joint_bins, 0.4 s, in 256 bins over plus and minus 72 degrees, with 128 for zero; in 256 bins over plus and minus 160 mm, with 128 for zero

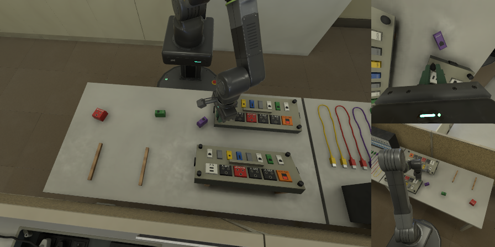R joints -28 44 92 0 44 94, 511 169 786, 0 0 -100, -91 -41 0, 14. Torso joints 380. Base. Camera 843 76 1430, -41 -6 -91, -10 99 -2

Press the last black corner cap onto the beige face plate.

128 130 128 128 126 128 0 128 128 128 128
